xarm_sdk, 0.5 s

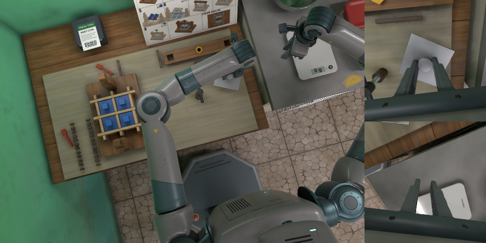R 594 -339 165, 0 0 -100, 84 -54 0, 24. L 591 -121 79, 0 0 -100, 2 -100 0, 33. Base. Camera 358 157 1199, 9 -3 -100, -29 -96 0
right.set_servo_cartesian([593.9, -339.3, 165.1, 179.9, 0.1, 57.6])
right.set_gripper_position(161)
left.set_servo_cartesian([591.4, -120.9, 78.9, -179.9, 0.2, 1.3])
left.set_gripper_position(219)
base.move(0.0, 0.0, 0.0)

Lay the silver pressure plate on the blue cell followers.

right.set_servo_cartesian([593.6, -339.1, 165.3, 179.8, 0.1, 57.6])
left.set_servo_cartesian([587.6, -27.1, 155.0, -180.0, -0.2, 6.3])
left.set_gripper_position(152)
